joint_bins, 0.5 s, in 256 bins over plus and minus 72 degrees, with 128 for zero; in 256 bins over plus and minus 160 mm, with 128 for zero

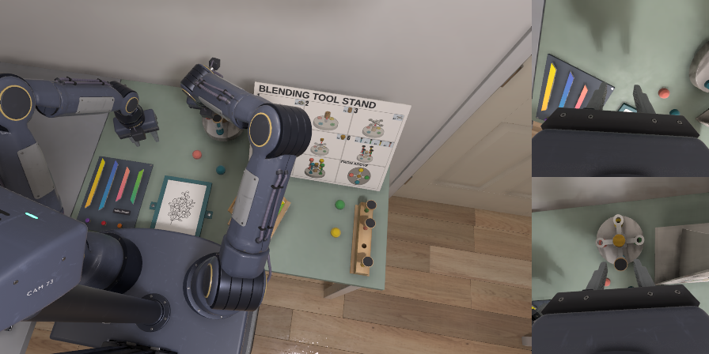R joints -7 49 25 89 -57 54 59, 547 -33 152, 26 0 -97, 0 -100 0, 47. L joints -16 38 -13 107 -19 38 47, 445 166 94, 0 0 -100, 44 -90 0, 48. Torso joints 542. Base. Camera -9 -276 1105, 36 6 -93, 17 -99 0

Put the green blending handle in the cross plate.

130 117 135 127 135 139 120 110 128 128 128 128 128 128 128 110 128 128 128 128
